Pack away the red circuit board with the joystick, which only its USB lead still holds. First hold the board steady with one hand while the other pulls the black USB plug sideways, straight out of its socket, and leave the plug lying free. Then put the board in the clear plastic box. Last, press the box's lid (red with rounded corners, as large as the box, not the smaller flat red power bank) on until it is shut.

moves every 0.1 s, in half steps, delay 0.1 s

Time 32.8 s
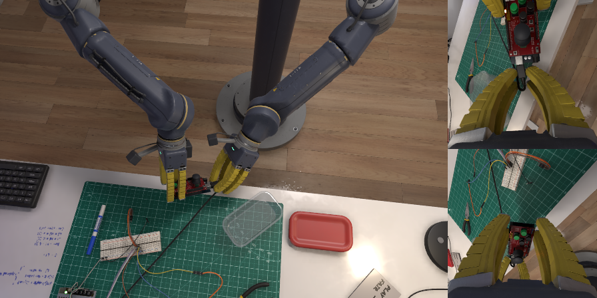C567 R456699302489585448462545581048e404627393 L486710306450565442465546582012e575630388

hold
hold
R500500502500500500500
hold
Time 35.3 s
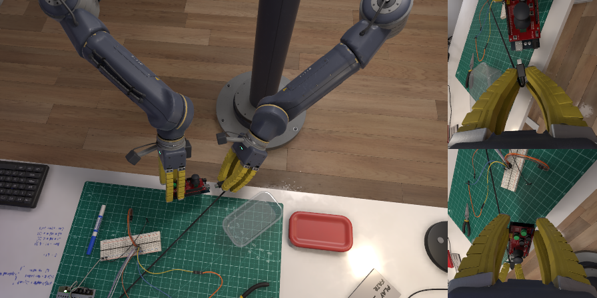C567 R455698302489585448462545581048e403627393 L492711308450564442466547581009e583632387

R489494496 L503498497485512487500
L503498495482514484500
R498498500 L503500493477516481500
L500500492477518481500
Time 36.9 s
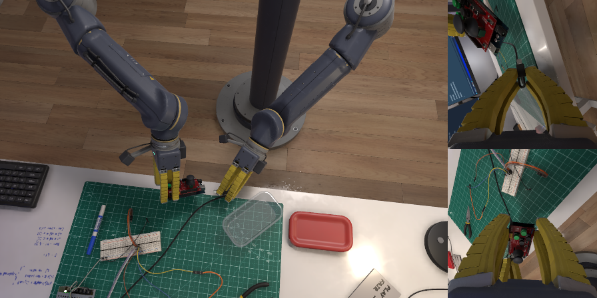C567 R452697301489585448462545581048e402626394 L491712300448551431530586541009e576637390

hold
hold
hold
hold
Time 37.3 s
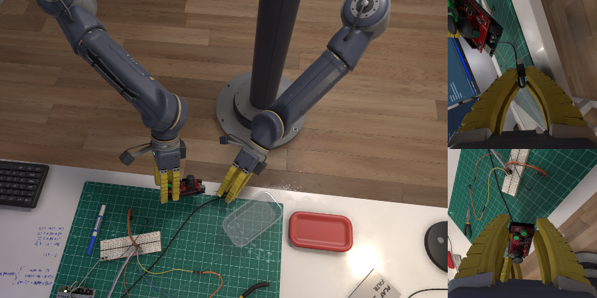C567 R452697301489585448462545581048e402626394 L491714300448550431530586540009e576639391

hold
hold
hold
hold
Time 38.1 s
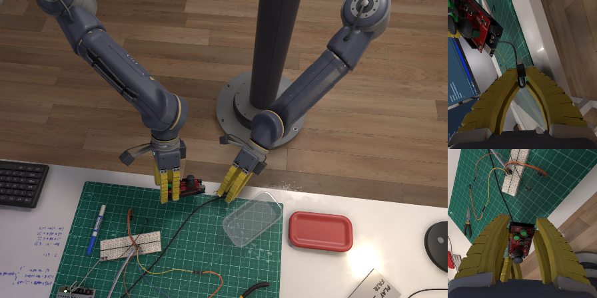C567 R452697301489585448462545581048e402626394 L491714300448550431530586541009e576639391

hold
hold
L503506503
hold
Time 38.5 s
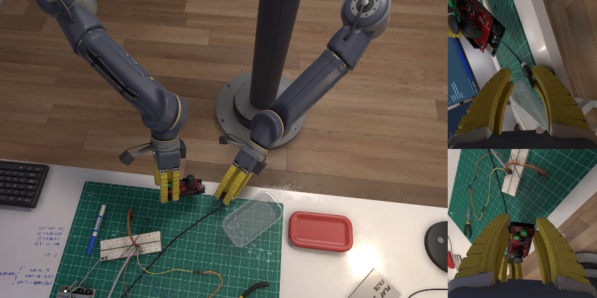C567 R452697301489585448462545581048e402626394 L491713300448550431530587540038e576638391

L502504502
L502500502
L503492503
L503484503
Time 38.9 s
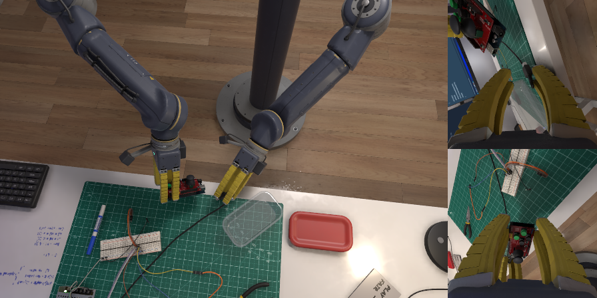C567 R452697301489585448462545581048e402626394 L491712300448550431530587540039e576638391

L508470506502498500500
L513456513504496501500
R504492499500500502500 L529450528509492504500
R509482496501498506500 L550456550516484507500
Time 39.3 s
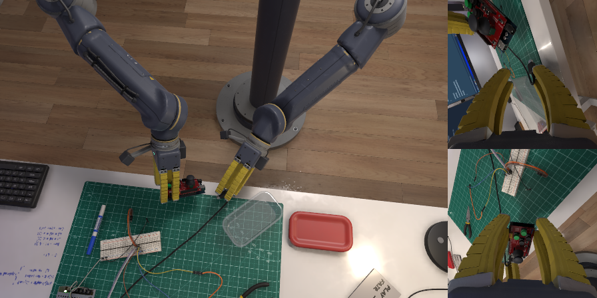C567 R452697301489585448462545581048e402626394 L493706302449551431529586542041e582631386

R519468494504498509500 L565464561520478508500
R528454489505498513500e523466458 L566468563522476507500
R540452485506496517500e533448439 L563470560523476509500
R552460478507496521500e551448427 L560474556521478510500
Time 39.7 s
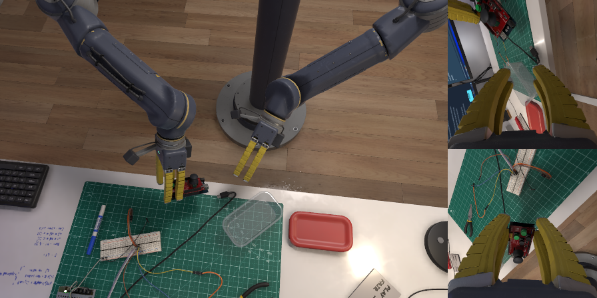C567 R456691300484585450458540581048e405622388 L505697314456558431517581557041e601620381

R564472475509496521500e568456421 L558474555520478508500
R575480470511496522500e584462417 L560472558520478508500
R585482466512496524500e603464413 L568468564523476509500
R594484464512496524500e620454413 L573468567525474509500
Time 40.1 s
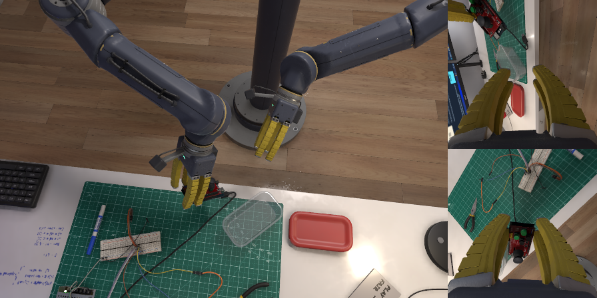C567 R469684294472584454450528582048e419613372 L518691327463565434501572570041e616614381

R596484464512494524500e631442419 L571466570525472509500
R592486465512494524500e642438429 L571466570525472509500e561462509
R591490467512496524500e649442441 L573468569525472509500
R579498470509496521500e638460458 L565470561523476509500
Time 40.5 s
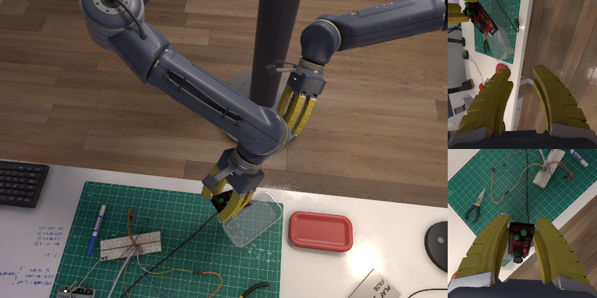C567 R490681286458582460443511581048e447601354 L534684343471574440481558580041e631608383

R562510476508496517500e609486475 L553476553520480508500
R540514485507498511500 L537482537515484505500
R523510493503498505500 L523490521509490502500
R510504498 L510494510504496501500
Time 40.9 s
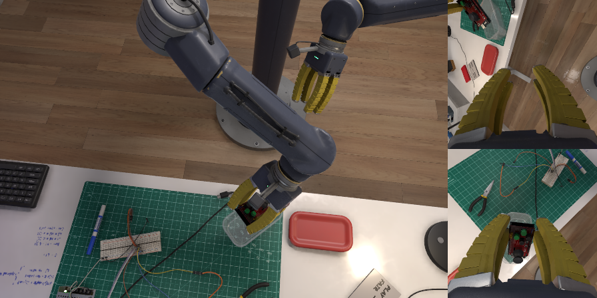C567 R503682281448578464441497580048e472597347 L546678354475581446466545583041e642602386

R504502499 L503498503502498500500
hold
hold
R500502500
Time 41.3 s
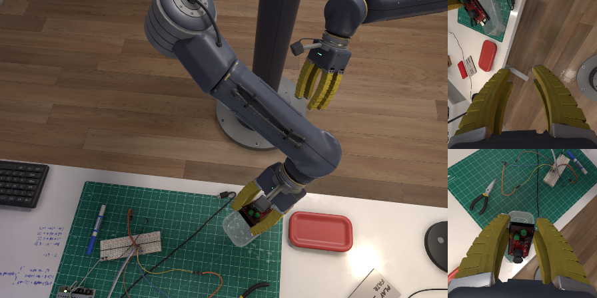C567 R505683280448578464440497580048e474597347 L548678356477582447464543583041e643601386

R500512500 L500500500
R500524498
R502538498
R502544498500498500500
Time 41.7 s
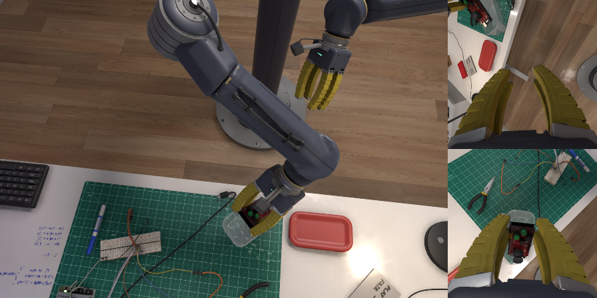C567 R505687280448578464440497580048e475599347 L548678356477582447464543583041e643601386

R500548498
R500544500
R502536502
R502526500
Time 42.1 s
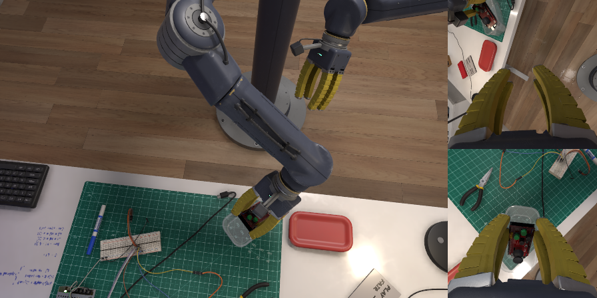C567 R505697280448578464439496579048e477607348 L548678356477582447464543583041e643601386

R500518500
R500512500
hold
R500502500
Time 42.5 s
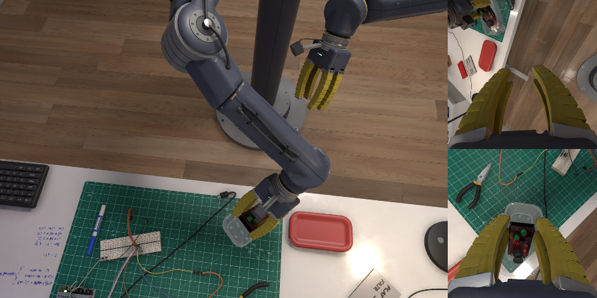C567 R505701280448578464439497579048e478610348 L548678356477582447464543583041e643601386

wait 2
R498500500500500500516
hold
R500500500
hold
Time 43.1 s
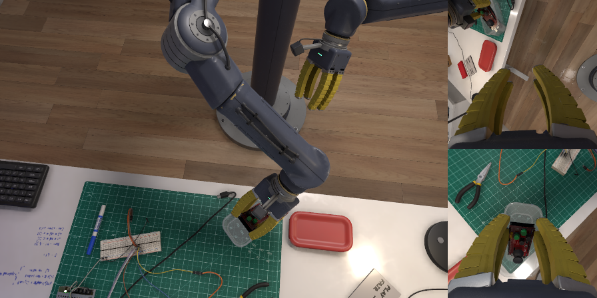C567 R505701280448578464439497579052e478611349 L548678356477582447464543583041e643601386

hold
hold
hold
hold
R500488500500500500540
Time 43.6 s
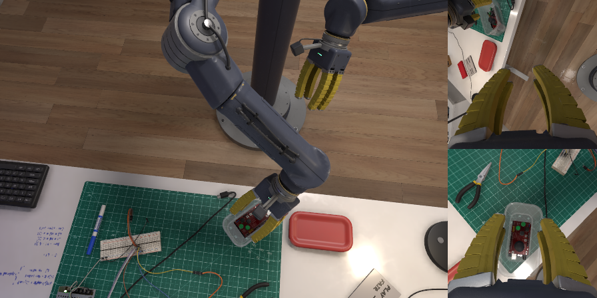C567 R505701280448578464439497579065e478611349 L548678356477582447464543583041e643601386

R500472500500500500540
R500452500500500500540
R500438500500500500540
R500436500500500500540
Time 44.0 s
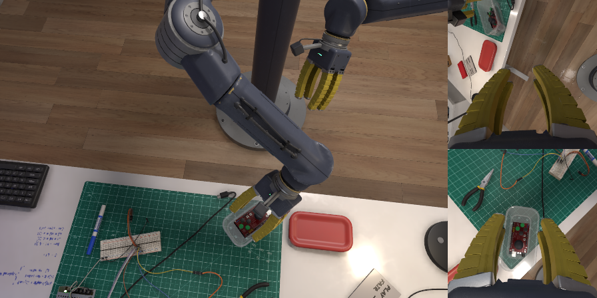C567 R505693280449578463439497579071e477606348 L548678356476582447464543583041e643601386

R500446500500500500534
R500464500
R500480500
R500490500
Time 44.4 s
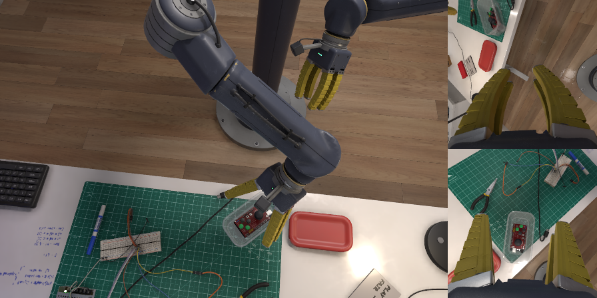C567 R505683280449578463439497579110e474598347 L548678356476582447464543583041e643601386

hold
hold
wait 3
R504500499502496500500
R508500498504490499500
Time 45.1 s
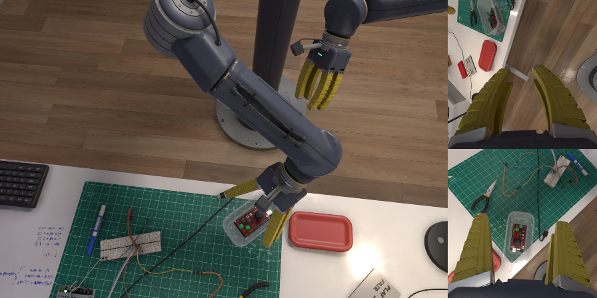C567 R505682280449578463439497579110e474597347 L548678356477582447464543583041e643601386

R514500497505482497500
R520502497507476496500
R526502498509470496500
R528500496511466493500
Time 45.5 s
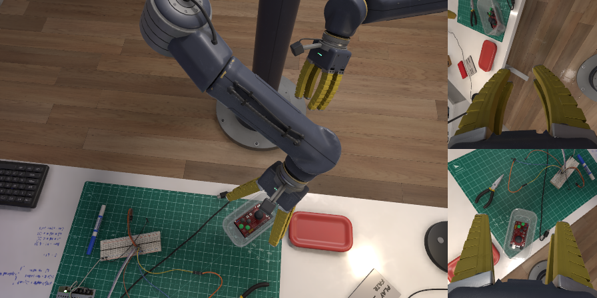C567 R507682280453580461431495573110e472597348 L548678356477582447464543583041e643601386

R528500496511466493500
R528502498511466493500
R528502498511466493500
R528502496511464493500
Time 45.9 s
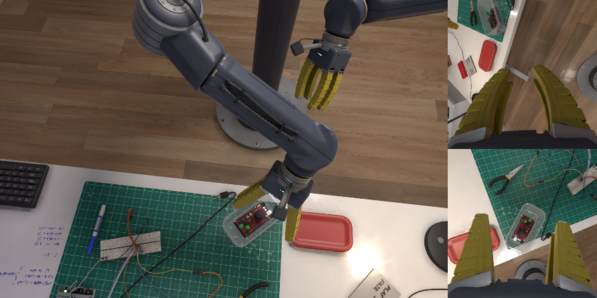C567 R515682279469585458414493550110e468596348 L548678356476582447464543583041e643601386

R530502497511464493500
R530502497511466493500
R528502498509466494500
R528504498506464492500
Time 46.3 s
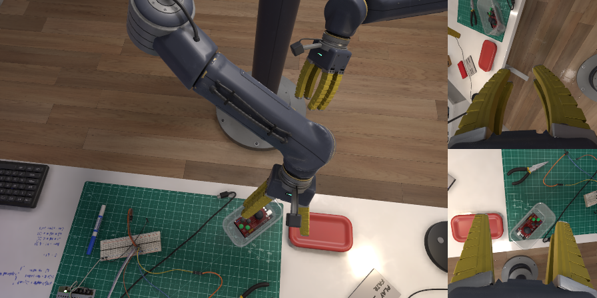C567 R520683278482589458404493527110e465597349 L548678356477582447464543583041e643601386

R528504498505464493500
R528504498505464493500
R528506498503464493500
R528506496501464494500
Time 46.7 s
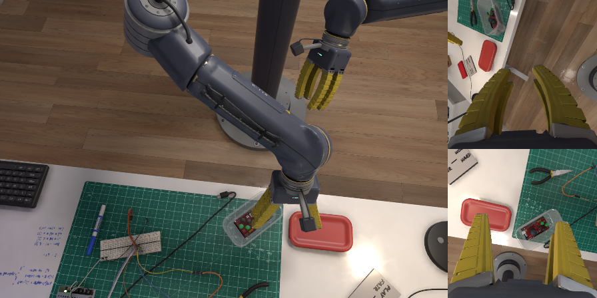C567 R527683278499592460400498496110e463599349 L548678356476582447464543583041e643601386

R528508496501464494500
R528508498500464492500
R526508498498464490500e491512504
R526510498494464491500
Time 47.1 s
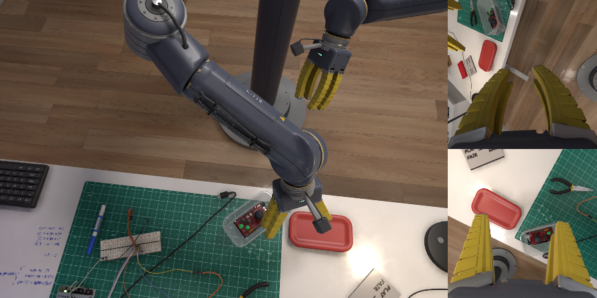C567 R534685277514592463405502469110e462602350 L548678356477582447464543583041e643601386

R526510498494464491500
R526512498494464491500
R526512496492466492500
R526512498490466490500
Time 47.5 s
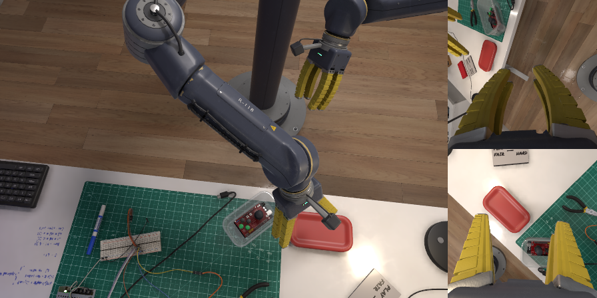C567 R540687276530589466417506444110e461606351 L548678356477582447464543583041e643601386

R526514498490464490500
R524514497491466490500
R526514498491466490500
R526512498490466490500
